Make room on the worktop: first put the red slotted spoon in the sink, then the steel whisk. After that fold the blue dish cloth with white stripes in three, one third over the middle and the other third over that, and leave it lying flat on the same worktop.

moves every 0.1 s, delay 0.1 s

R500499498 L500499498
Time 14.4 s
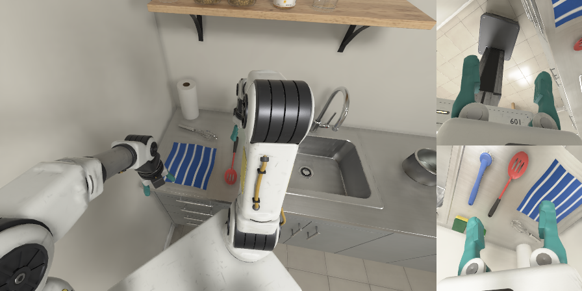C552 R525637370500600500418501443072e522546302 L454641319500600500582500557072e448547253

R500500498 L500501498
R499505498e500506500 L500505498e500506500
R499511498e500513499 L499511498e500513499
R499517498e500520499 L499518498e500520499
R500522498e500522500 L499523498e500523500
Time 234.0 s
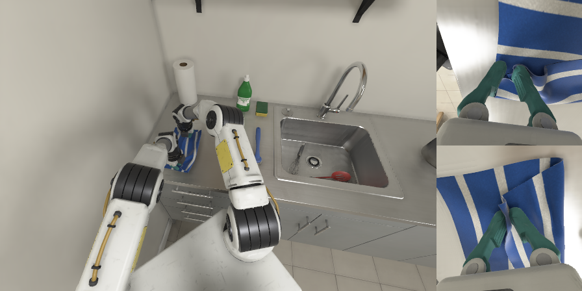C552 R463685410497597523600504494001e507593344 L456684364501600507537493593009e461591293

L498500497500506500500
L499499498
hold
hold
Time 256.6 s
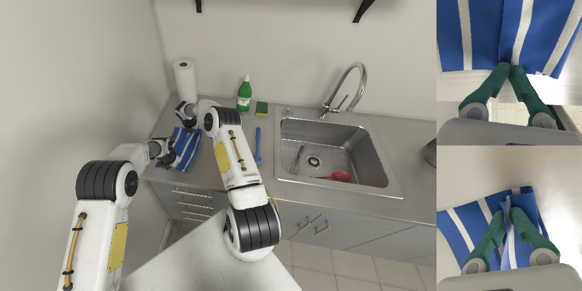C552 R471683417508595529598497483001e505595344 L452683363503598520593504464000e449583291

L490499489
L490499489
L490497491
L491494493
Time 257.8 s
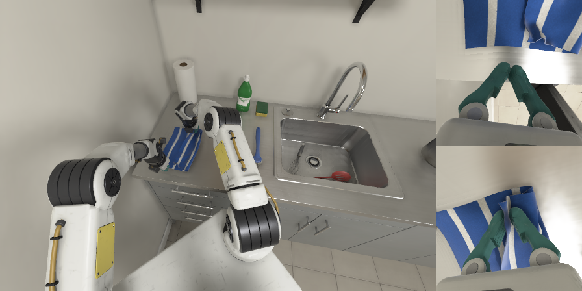C552 R471683417508595529598497483001e505595344 L444679357503598519593504464000e444576287

hold
hold
hold
L500499499
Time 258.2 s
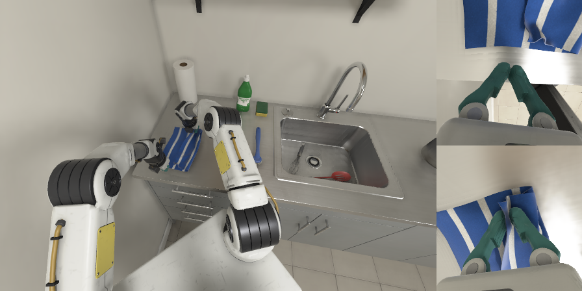C552 R471683417508595529598497483001e505595344 L444679357503598519593504464000e444576287

hold
hold
hold
hold
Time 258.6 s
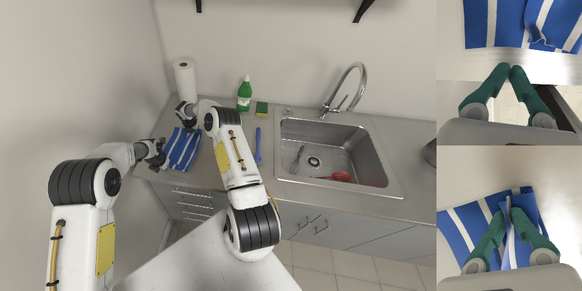C552 R471683417508595529598497483001e505595344 L444679357503598519593504464000e445576287

hold
hold
hold
hold
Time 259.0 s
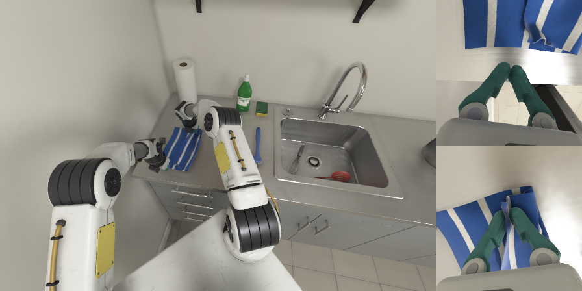C552 R471683417508595529598497483001e505595344 L444679357503598519593504464000e445576287

hold
hold
hold
hold
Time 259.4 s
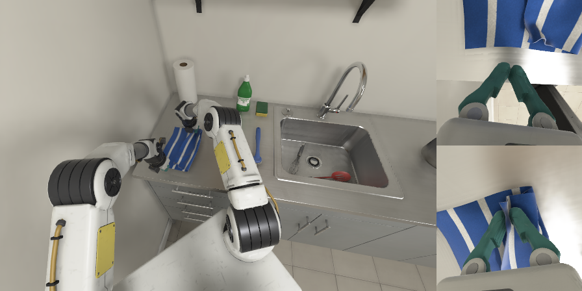C552 R471683417508595529598497483001e505595344 L444679357503598519593504464000e445576287

hold
hold
hold
hold
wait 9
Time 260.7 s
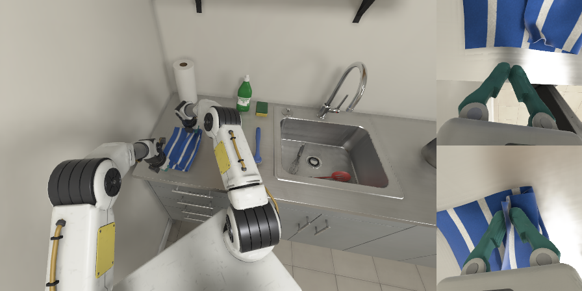C552 R471683417508595529598497483001e505595344 L444679357503598519593504464000e445576287

hold
hold
hold
hold
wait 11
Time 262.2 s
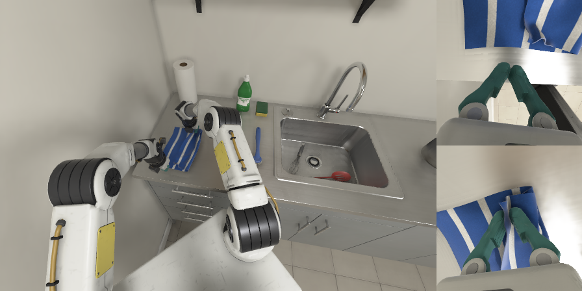C552 R471683417508595529598497483001e505595344 L444679357503598519593504464000e445576287

R498499499 L500499499
R495499500 L499498500
R493499501 L498498502500499500500
R492499501501500500500 L497497503500498500500
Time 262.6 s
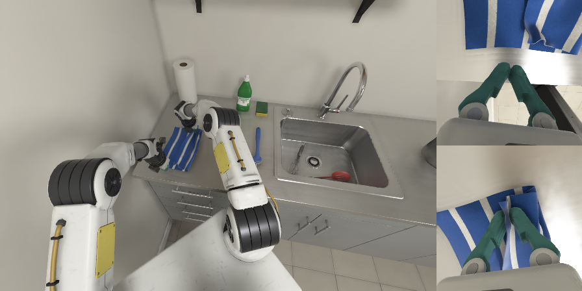C552 R469683417508596528598497483001e504595344 L444678358503598519593504464000e444576287

R492500501 L497496504500498500500
R492500500502500500516 L496495504500498500514
R493499500 L495495505500498500509
R495498500502500500534 L494495506500497499517
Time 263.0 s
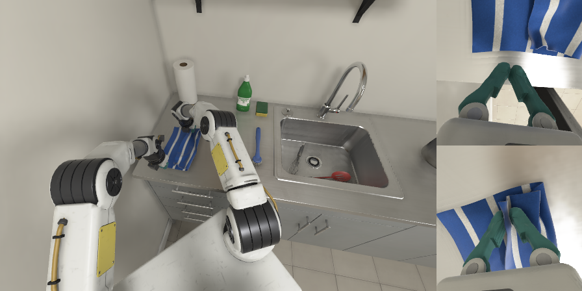C552 R466683418508595530598497482001e502598344 L443677360503598519594504466000e444577288

R494498499 L494496507500497499500
R492498499 L493496507500497500526
R489498499501499501500 L493496507500497500500
R487498500502499501500 L493497508500497500515
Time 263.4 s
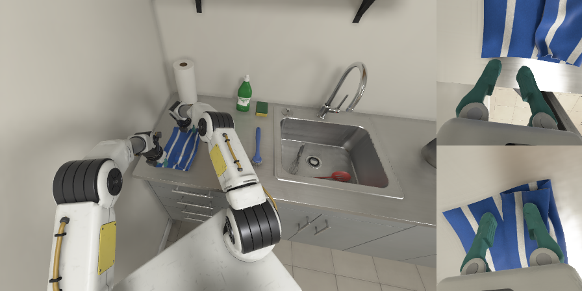C552 R464683418508595531598497482035e501599344 L440676363503598519595503470021e444579289

R485498500503500500500 L494498507500497499500
R484498500504500500500 L494499507500497499500
R483497499504499500500 L494499506
R482495498503499500500 L494500506500498500500
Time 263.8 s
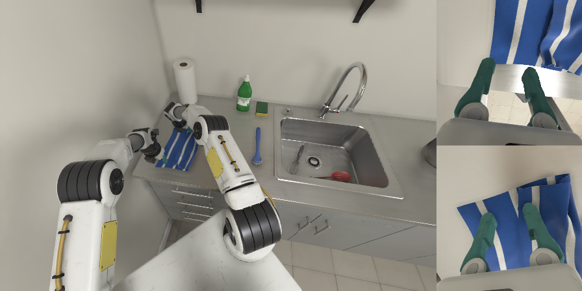C552 R458683419508593535599498483035e497601343 L438676366503598518597502474036e443582290

R483493496503500500500 L495500505500497500500
R484492496504500501500 L495501504
R486490495505499501500 L496500504500498500500
R486488495504499500500 L496500503
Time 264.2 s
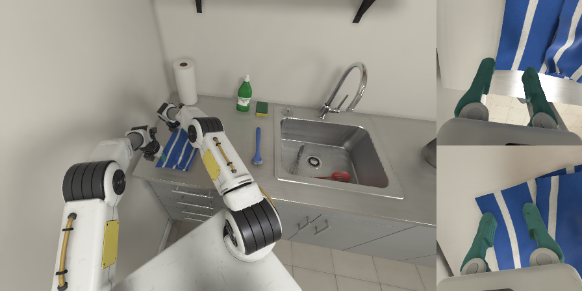C552 R451681418507592539599500484035e493602341 L436676369502598518597502477036e442585291

R489489495 L498500502500499500500
R492491496501500500500 L498499501
R496495497
hold
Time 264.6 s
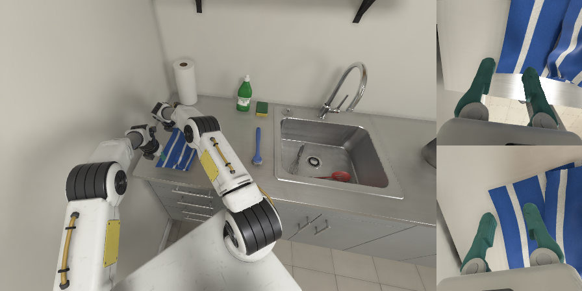C552 R447677417507591542599500484035e491600340 L435676370502598518598502478036e442587292

hold
R500501499 L501501498
R500503499 L501504498
R500506499 L502507498
R500508499501500500500 L502509498
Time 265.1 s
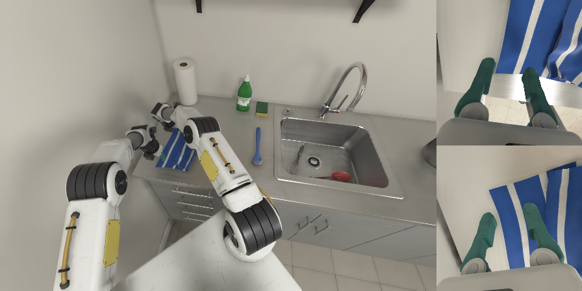C552 R447678417507591542599500484035e491600340 L435677370502598518598502478036e442588292

R500510499 L502510498
R500510499 L502511498
R500508499 L502510499
R500507498 L502508499
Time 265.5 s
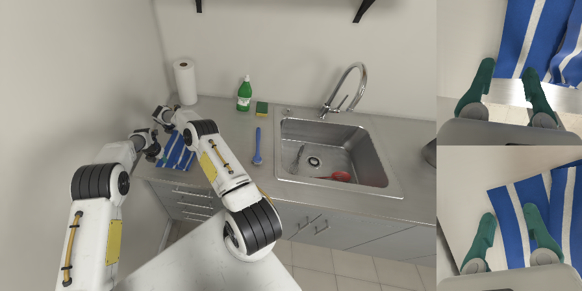C552 R447682418507590542599500484035e490603340 L436681370502598518598502478036e442590293

R500505498 L500507498
R500504498 L499506498
R500503498 L499503498
R500502498 L500501498
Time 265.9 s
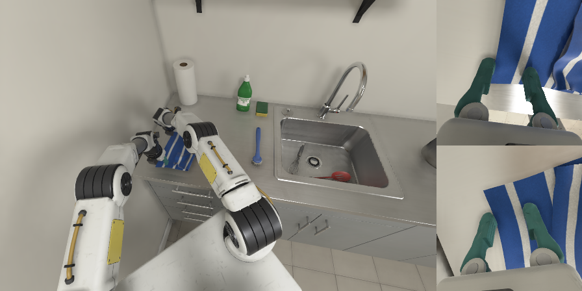C552 R447685418507590542599500484035e489606340 L436685370502598518598502478036e442593294

L500501498
hold
hold
R500500498500500500494 L500501498500500500495
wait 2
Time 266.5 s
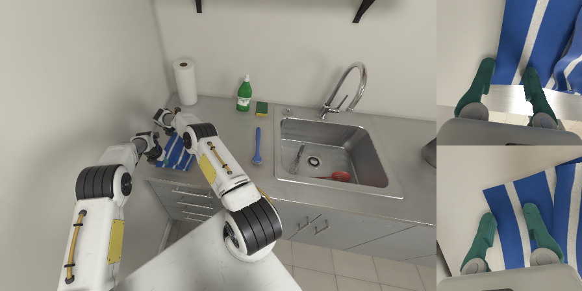C552 R447685418507590542599500484035e489607340 L436685370503598518598501478036e442593294

L500501499500500500505
hold
hold
hold
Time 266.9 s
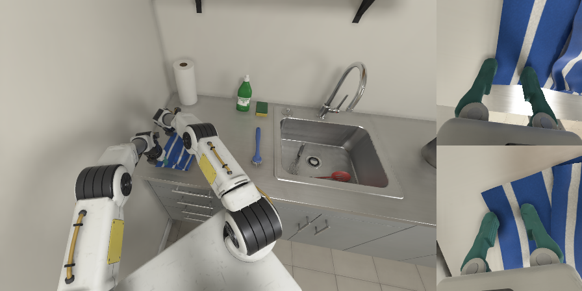C552 R446685418507590542599500484029e489607340 L436685370503598518598501478031e442593294

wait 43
R501500499500500500496 L500501498500500500495
L501501498
R502500499500500500490 L501501498500500500490
R503500498500500501490 L502501498500500501490
R504500498 L502500498500500501496
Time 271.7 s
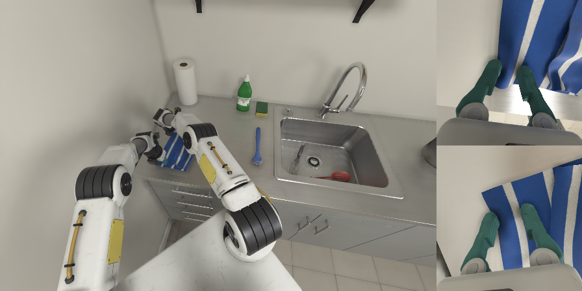C552 R447686418507590542599500484025e489607340 L436685370503598518598501478019e442593294

R503499498500500500497 L503500498
R503500498500500500492 L503500498500500500496
R502499498 L503500498
R503499498500500500497 L502500498500500500497
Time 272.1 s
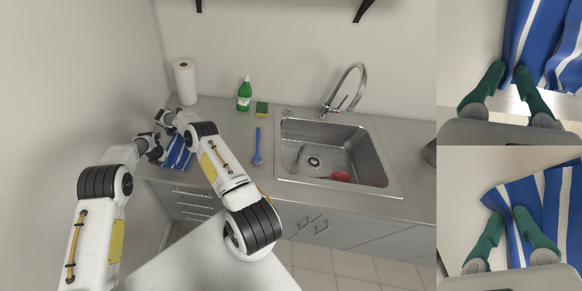C552 R448686418506590542599500485011e490605340 L438685370503598518598501478013e443593294

R503499498 L502500498
R503498498500500500497 L503499497500500500497
R503499498
R503499498 L503499498501500500495
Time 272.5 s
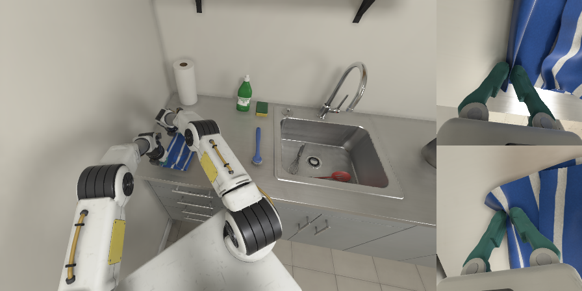C552 R449686417506591542599500485002e491604340 L439686370503598517598501478003e443592294

R503499498
R503498498 L503499498
R503498498 L503499498
R503499498
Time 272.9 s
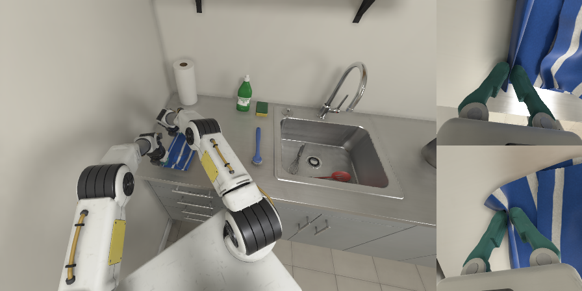C552 R450686417506591542599500485002e492603341 L440686369503598518598502478002e444592294

L501500498
hold
hold
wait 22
R500496498 L500497498
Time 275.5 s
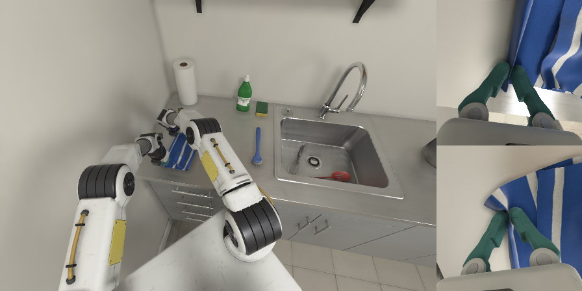C552 R451686417506591542599500485002e492602341 L440686369503598518598501478002e444592294

R501493498 L500494498
R502489498 L501490498
R503487497 L502487499
R505485497 L504485499
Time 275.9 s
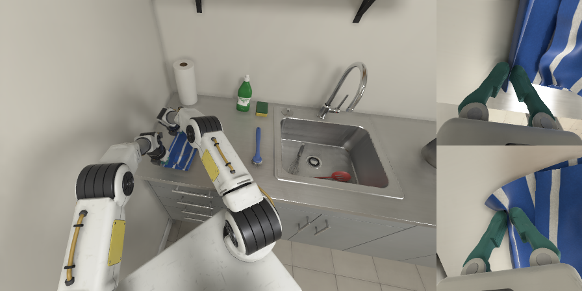C552 R451683417506591542599500485002e492600341 L441683369503598518598502478002e444590293

R507484497 L506485498
R509485497 L509486497
R510487497 L511487496
R511489497 L513488495
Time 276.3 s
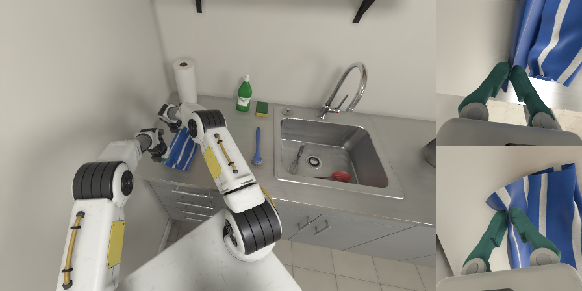C552 R454678416506590542599500485002e495594340 L443678369502598518598502478002e445586292

R513490496 L513490495
R515492496 L514491496
R515494496 L515494496
R515497496e510493501 L515497496
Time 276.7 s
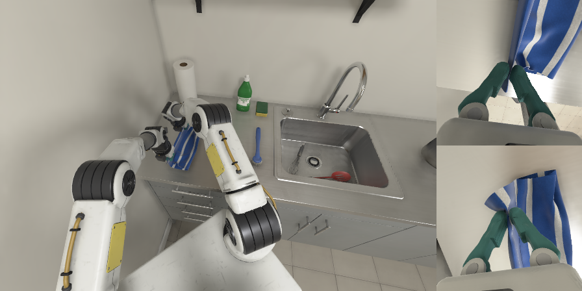C552 R459675416506590542599501485002e498588340 L449675368502598518598502478002e448583291

R514499496e510495502 L514499496
R514502495 L515502496
R514504496 L515504495
R513507497 L515507495
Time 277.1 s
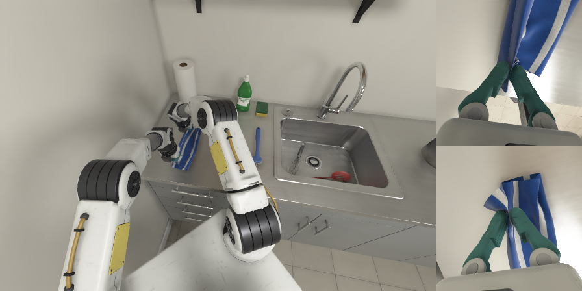C552 R465675415506590542599500485002e502585340 L455675367502598518598502478002e451582291

R511509498 L513509497
R508510498 L509510498
R506510497 L506510497
R503508497 L504509497
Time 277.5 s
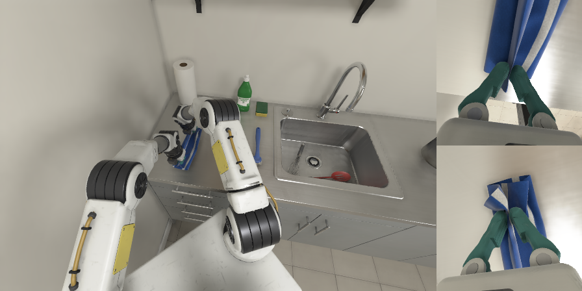C552 R469679414506591542599500484002e503585341 L459679366502598518598502478002e454584291

R501505497 L503506498
L501503498
hold
hold
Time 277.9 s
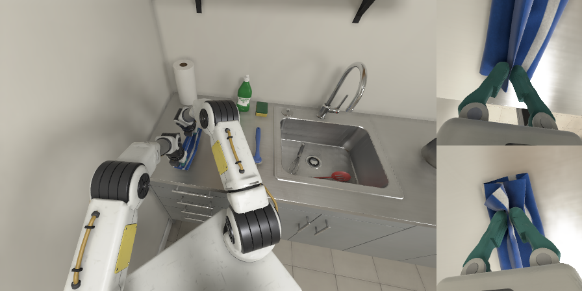C552 R470681414506591542599500485002e503586341 L460682366503598518598502478002e454586292

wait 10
R500499499
hold
hold
hold
hold
hold
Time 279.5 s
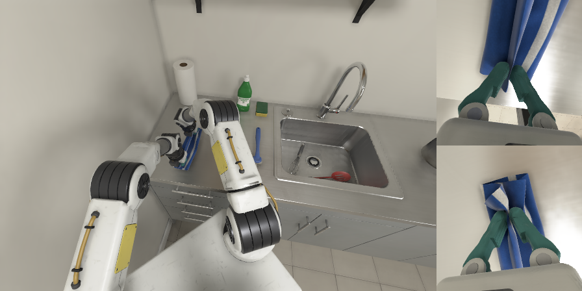C552 R470682414506591542599500485002e503586341 L460682366503598518598502478002e454586292

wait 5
R500498498500500500512 L500498499500500500514
R500497498500500500527 L499498499500500500527
R500497499 L499497499
R499497499501500500540 L499497498500500500540
R499497499501500500540 L500497498500500500528
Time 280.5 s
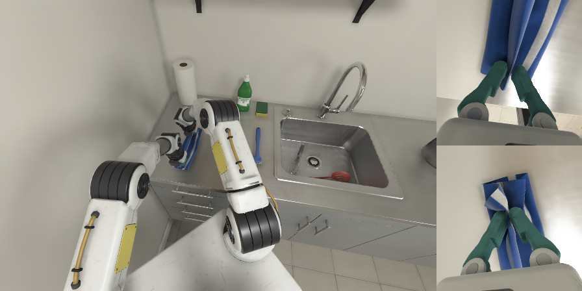C552 R470681414506591542599500485002e503586341 L460681366503598518598502478017e454585292

R498497498500500500528 L500497498
R499497498
R499498499
R499498499
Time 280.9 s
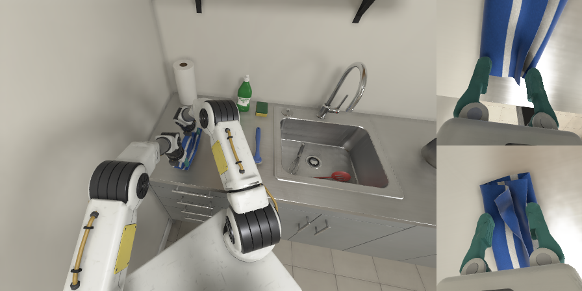C552 R469681414506591542599500485042e503586341 L460681366502598518598501478045e454585292

hold
hold
hold
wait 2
R501499497499500498500 L500500499500500498500
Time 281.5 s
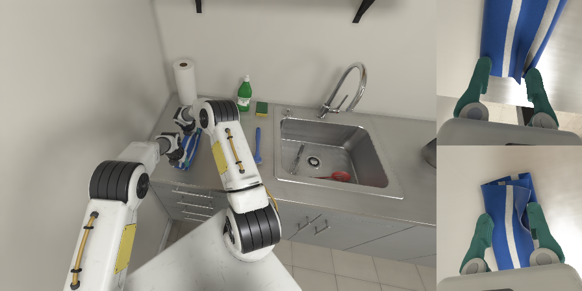C552 R469680414506591542599500484044e503586341 L460681366502598518598501478045e454585292

R503499496497500497500 L500500499499500496500
R505499494495500496500 L499501499499500495500
R507499493494500495500 L500502500499500494500
R508500493494501495500 L503502500499500494500
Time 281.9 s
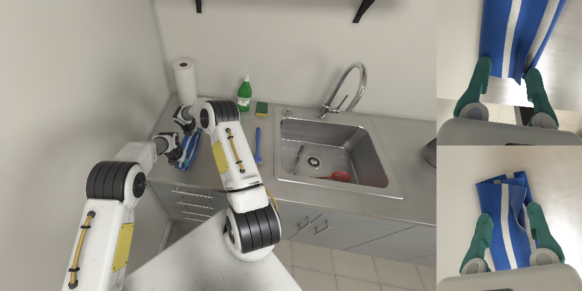C552 R470680413510592538599495485044e503586341 L460681366507598517598496478045e452586292

R509501494496501496500 L505501499499500495500
R510502496 L507500498
R510501498499500499500 L508500497500500498500
R510501500 L510500497
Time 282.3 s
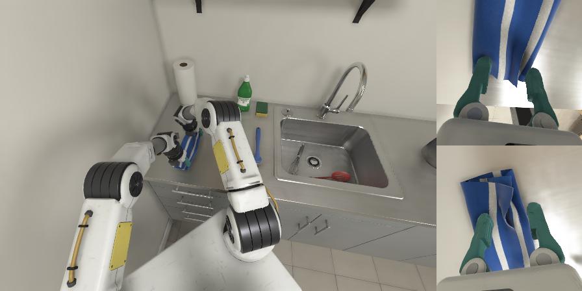C552 R474681411514593533598490484044e504587341 L462682366513598515597491478045e450587293

R510500502 L511500497
R509500504 L511499496
R509499505 L511499496
R509498506 L511499497
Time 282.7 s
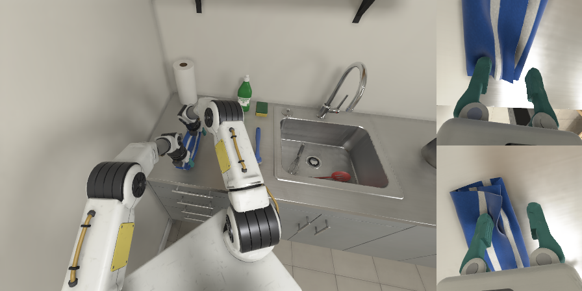C552 R478682413515593533598490484044e506587342 L466682366514598516597490478045e452587293

R509497507 L511499497
R509497508 L511498497
R508497508 L510497496
R507497507 L510497496
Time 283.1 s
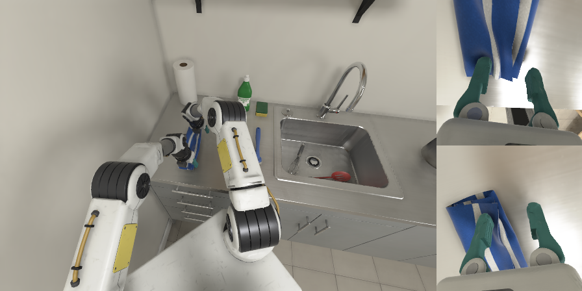C552 R481681416515593533598490484044e508588343 L471682365514598516597490478045e454587292

R507495506 L510496497
R506493504 L508494497
R505492503 L506492496
R502494501 L503494496
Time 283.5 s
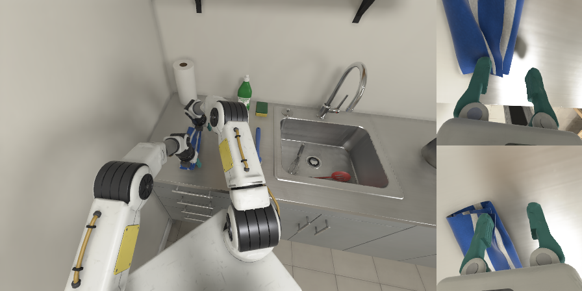C552 R484680419515593532598490484044e509589344 L475680364514598516597490478045e456586292

L501497498
R500498499
L500499499
hold
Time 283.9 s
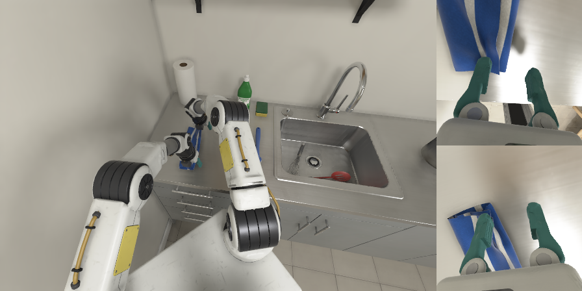C552 R484679420515593533598490484044e510589344 L475680364514598516597490478045e456585291

R500497498 L500497498
R500493498 L499494497
R500488498500500500507 L499489497500500500507
R501484498 L500485496
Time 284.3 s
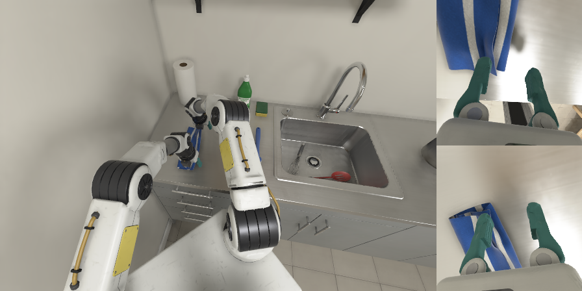C552 R485678420515593533598490484044e510588343 L475678363514598515597490478045e456584291

R503481497500500500513 L500481495500500500513
R505478495 L499478495
R506477493500500501505 L497477495500500501505
R507479491500500502500 L494478495500500502500
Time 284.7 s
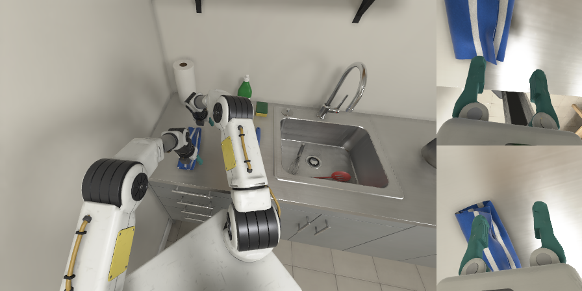C552 R486670419514593533598490484061e512583342 L475671362514598516597490478062e456579289

R508481488499500503504 L492479495501500504504
R509482485499500504500 L490481495501500504500
R508484484499500505500 L489484495501500504500
R508487484499500505500 L489487495501500504500
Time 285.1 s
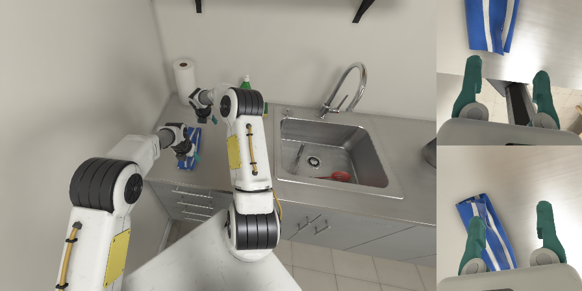C552 R489664415511594532599494484066e516575338 L472664361510598517597494478067e456573285

R507491486499500504505 L490490496501500504506
R506493488499500503500 L492492497500500504500e506497496
R504495492 L495494498
R502497495
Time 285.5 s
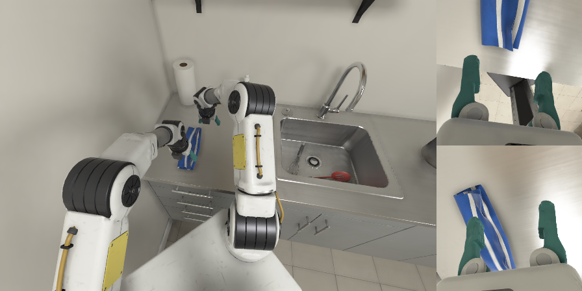C552 R492660410505595531599500485071e521569334 L468660360504598517598500478072e457570283

hold
hold
hold
R502497494500500501500 L499497496501500500500
R505495488 L498495493
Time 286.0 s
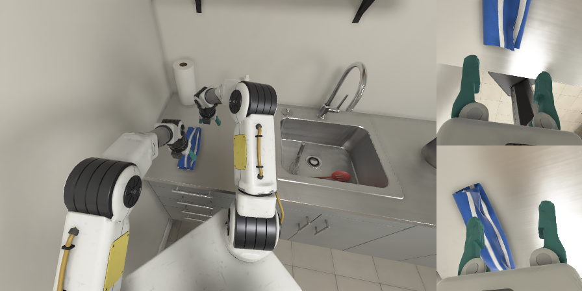C552 R492659409505595531599500485071e521568334 L468659360504598517598500478072e457570283

R508491481 L497492490501500500500
R511489475 L495490487501500500500
R514488471 L494488485
R515488469499500500500 L494487484501500500500
